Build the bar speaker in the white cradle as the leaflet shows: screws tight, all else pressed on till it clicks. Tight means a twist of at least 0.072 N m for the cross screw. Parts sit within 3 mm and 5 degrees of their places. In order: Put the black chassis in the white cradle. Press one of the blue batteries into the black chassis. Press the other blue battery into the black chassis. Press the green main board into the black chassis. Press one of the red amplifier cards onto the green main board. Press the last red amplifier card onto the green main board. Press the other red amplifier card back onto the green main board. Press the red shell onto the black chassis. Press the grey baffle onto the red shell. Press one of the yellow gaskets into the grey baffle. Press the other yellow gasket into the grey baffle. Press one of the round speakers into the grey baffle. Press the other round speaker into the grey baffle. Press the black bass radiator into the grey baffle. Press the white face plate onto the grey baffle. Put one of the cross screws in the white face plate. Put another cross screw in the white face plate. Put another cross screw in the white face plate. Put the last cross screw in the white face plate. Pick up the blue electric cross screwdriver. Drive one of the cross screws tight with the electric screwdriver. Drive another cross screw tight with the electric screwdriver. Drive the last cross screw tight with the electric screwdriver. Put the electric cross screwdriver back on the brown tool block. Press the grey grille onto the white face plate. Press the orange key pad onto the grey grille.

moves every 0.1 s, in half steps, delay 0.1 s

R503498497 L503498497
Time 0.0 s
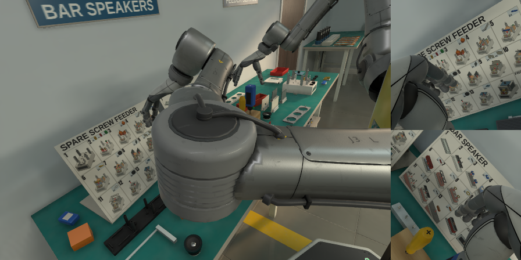C530 R552578493500600500405500530104t509490633i525612635m507613635r489613631e642473462 L470569394500600500595500470104t509510633i525388635m507387635r489387631e496533297

hold
Lr499511501
Lr499545493
Li501500500r500563468
Lr501552444
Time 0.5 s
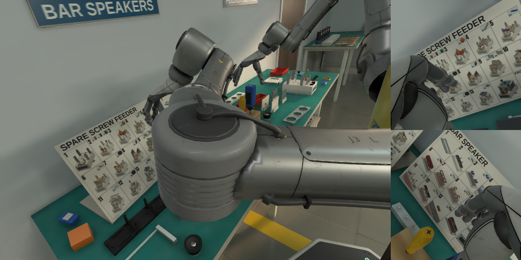C530 R552578493500600500405500530104t509490633i525612635m507613635r489613631e642473462 L470569394500600500595500470104t509510633i525388635m507387635r487434621e496533297

Lr502523451
hold
Lr500499492
L500498497t500499500i500501500m500501500
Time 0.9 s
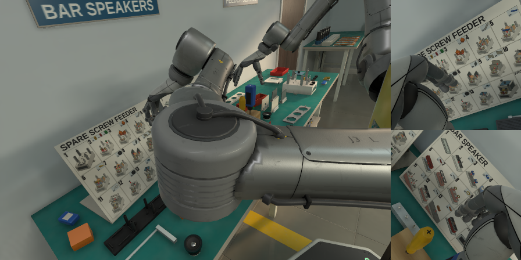C530 R552578493500600500405500530104t509490633i525612635m507613635r489613631e642473462 L470569394500600500595500470104t509510633i526388635m507387635r489457572e496533297

L497502492500502500500r500500499
L492510485500504500500t500499500i500501500m500502500
L483520477500506500500
L475528468502508501500t500499501i500501501
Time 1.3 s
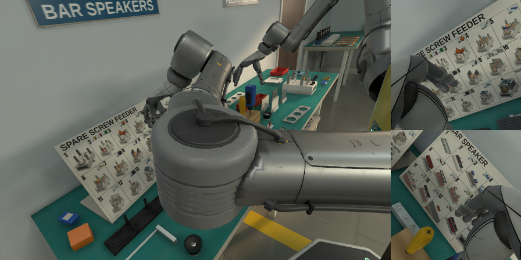C530 R552578493500600500405500530104t509490633i525612635m507613635r489613631e642473462 L467572390500600500594500466103t509509633i526389635m507389635r489457571e496535294

L466536460502512501500t500497501i500502501
L461544453500514500500t500498500
L457548449500516500500t500497500i500504500m500504500
L457550449501516498500
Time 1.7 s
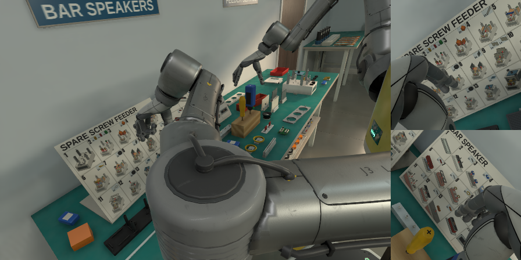C530 R552578493500600500405500530104t509490633i525612635m507613635r489613631e642473462 L460581382500600499591500457099t509507633i526392636m506390635r489457571e496542283

L461546453501514498500i500502499m500504500
L468538458502512501500i500501499e506520460
L474528466502510501500i500501500m500502500
L481520476500506500500t500503499m501500500
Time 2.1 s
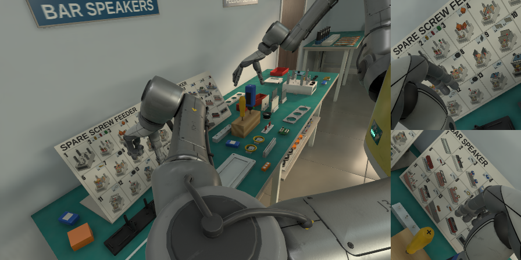C530 R552578493500600500405500530104t509490633i525612635m507613635r489613631e643473462 L452590373500600500586500449094t510505634i526395635m506395635r489457571e498546274

L489512485500504500500t499495501i500505501m500506500r500500499
R501498498 Lt500499500i500501500m500501500r501500500
L501500496t500498500m500501500
Lt500492500i500503500m500503500r500500498
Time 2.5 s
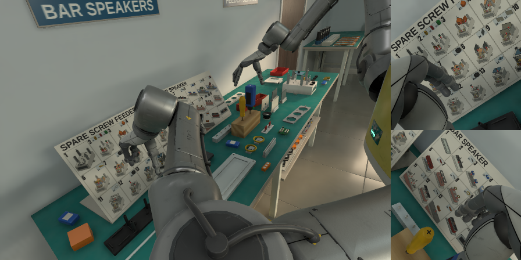C530 R552578493500600500405500530104t509490633i525612635m507613635r489613631e642473462 L451591372500600500585500447090t510503634i526397636m507397635r490457571e498547272

Lt500501499i500499500m500498500r499500500
Lt499500500i500499500m500499500
Lt499504499i500497500m500497500r500500501
L503496497
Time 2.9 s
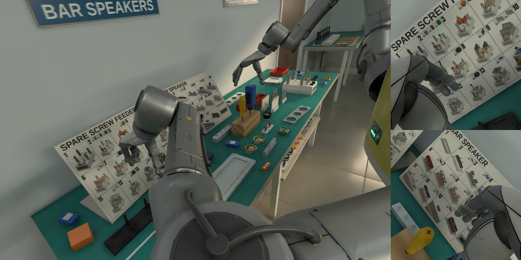C530 R552578493500600500405500530104t509490633i525612635m507613635r489613631e642473462 L451592371500600500585500448089t510502634i526396636m507396635r489457571e498547272

hold
hold
L500500497t500499500i500499500
L495510493i500501500
L491522489500502500500t500498500m500502500
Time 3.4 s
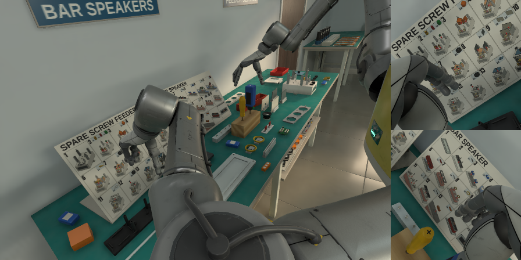C530 R552578493500600500405500530104t509490633i525612635m507613635r489613631e642473462 L450592371500600500585500447091t510502634i526395636m507396635r489457571e498548272

L485538484502506501500t500497500i500499500m500501500
L477550480502508501500t500491501i500502500m500505500r500500499
L471564475500508500500t500498500m500503500r500500501
L470572474500510500500t500498500i500504500m500504500r500500501
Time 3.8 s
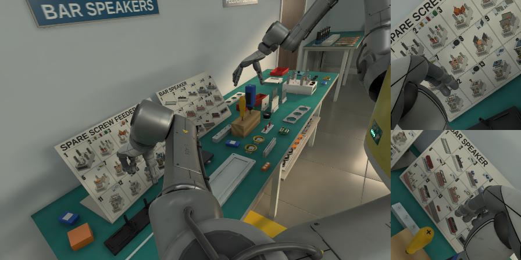C530 R552578493500600500405500530104t509490633i525612635m507613635r489613631e642473462 L446601368500600500583500444082t511497634i526397636m507399635r489457571e499554270

L468576472502510501500i500504500e505536491
L470576474502508501500t500497500m500503500e505534494
L479570479502506501500i500504500
L489560491t500494500i500502500m500504500r500500499
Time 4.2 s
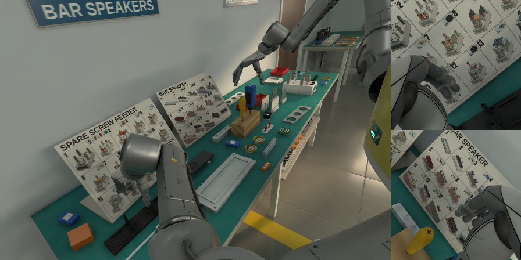C530 R552578493500600500405500530104t509490633i525612635m507613635r489613631e642473462 L440618363500600500579499438077t511495634i526401636m507402635r489457572e501561268

L497548497500502500500t501484499i500507500m500508499r500500497
L501532498t500500499i500501500m500501500r500500499
L503516497t499505500r500500501
hold
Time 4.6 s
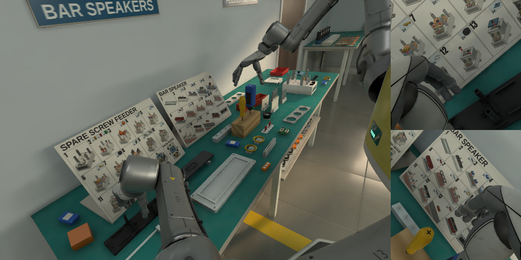C530 R552578493500600500405500530104t509490633i525612635m507613635r489613631e642473462 L439627362501600500578499437066t512488634i526406636m507407635r489457570e501566269

L501498498
hold
L501500498
L500504500
L502510501502500501500t500499500
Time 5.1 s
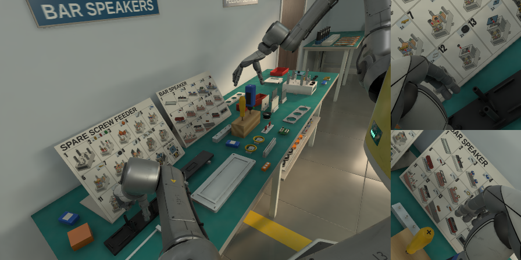C530 R552578493500600500405500530104t509490633i525612635m507613635r489613631e642473462 L439628362500600500578500437073t511494634i526404636m507405635r489457571e501566269

L503518500t500497500m500502500
L503524500502500501500t500492500i500502500m500504500r500500498
L502526501t500499500m500501500r500499500
L502526501502498501500r500500501
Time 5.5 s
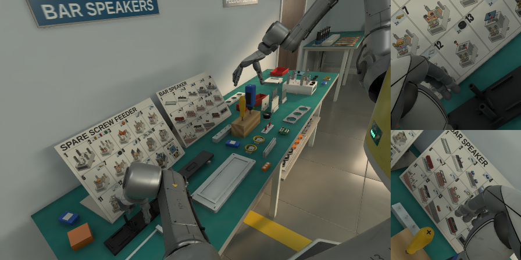C530 R552578493500600500405500530104t509490633i525612635m507613635r489613631e642473462 L439632363500600501578501437067t512489634i526405636m507407635r489457570e502570269

L502522501503498503500r500500501
L502516501
hold
hold
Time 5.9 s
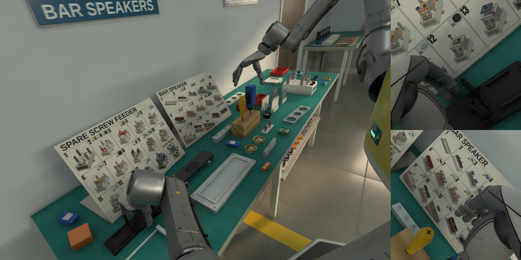C530 R552578493500600500405500530104t509490633i525612635m507613635r489613631e642473462 L438636363498600502578502438069t512492634i526406636m507406635r489456571e502573270

hold
Lt500498500i500502500m500502500
Lt500496500i500501500
L501502498t501489500i500504500m500506500r500500498
Lt501481499i499508500m500509499r500500497
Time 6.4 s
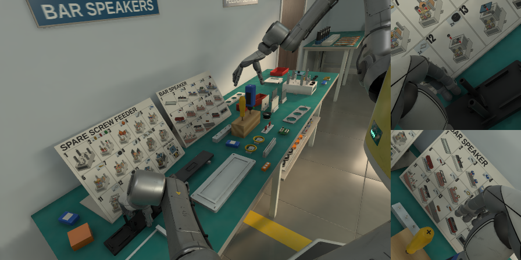C530 R552578493500600500405500530104t509490633i525612635m507613635r489613631e642473462 L439637363498600502578502438063t512488634i525408636m507409635r489456571e502573270

Lt500502500i500501500m500499500r500500501
L500500497t499506500
Lt499508499i501497499m500496500
Lt499506500i500498500r500500501
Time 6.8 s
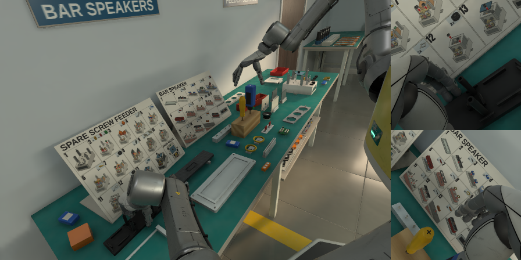C530 R552578493500600500405500530104t509490633i525612635m507613635r489613631e642473462 L438637363499600502578502438064t512489634i526409636m507408635r489456571e502573270

Lt499505500i500499500m500499500r500500501
Lt501496500i500504500m500504500r501500500
Lt501495500m500505500r500500499
Li500505500m500505500
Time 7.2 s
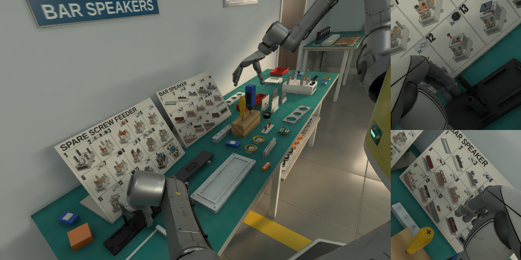C530 R552578493500600500405500530104t509490633i525612635m507613635r489613631e642473462 L438637363499600502578502438062t512489634i526411635m507411635r490456572e503573270

Lt501495500i500505500m500505500
Li500505500m500505500
Lt501495500i500501500m500505500
Lt500495500i500502500m500502500
Lt501487499i499506500m500505499r500500498
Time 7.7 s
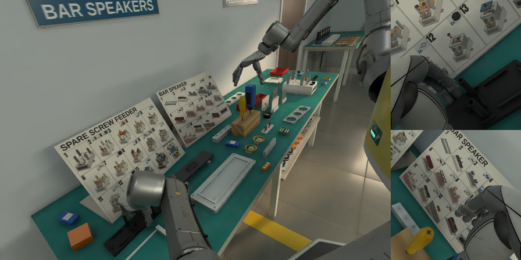C530 R552578493500600500405500530104t509490633i525612635m507613635r489613631e642473462 L438637363499600502578502438057t512488634i526415635m507415636r489457571e502573270

Lt501479498i499509499m500508498r500500497
Lt501479497i499509498m500509497r500500497
Lt501478496i499511498m500511497r500500497
Lt501478497r500500497
Lt501478497r500500497
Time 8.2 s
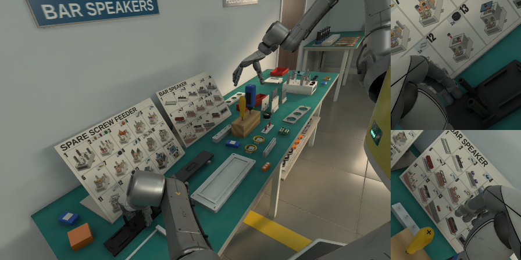C530 R552578493500600500405500530104t509490633i525612635m507613635r489613631e642473462 L438637363499600502578502438054t513486634i525416635m507416635r489456567e502573270

Lt501478497r500499497
Lt501478497r500499497
L501496498t501478497r500499497
L501490498t501478497
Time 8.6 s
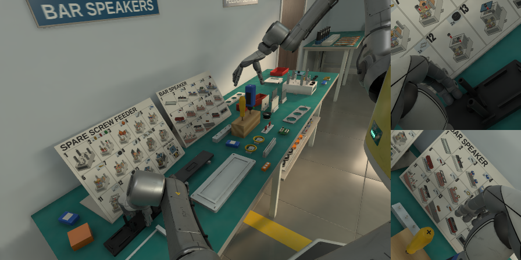C530 R552578493500600500405500530104t509490633i525612635m507613635r489613631e642473462 L438637363499600502578502438054t513486634i525416635m507416635r489455563e502573270

L501482498t501480497m499510498r500499498
L501474498t500488499i500507500m499506499
L501466498t500490499i500507500m500506500r500499501e496476499
L504460498t500492499i500506500m500506500
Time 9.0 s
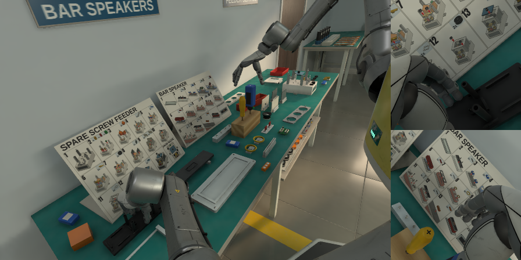C530 R552578493500600500405500530104t509490633i525612635m507613635r489613631e642473462 L438633363499600502578502438034t515473633i525423635m506422634r489454561e502570269

L508458499t500491498i500507499m500507499
L513458501t499504501i500500501m500499501r500503510
L511458502t499503502i500501501m500500501
L511466502t499502502i500502501m500502501r500501507
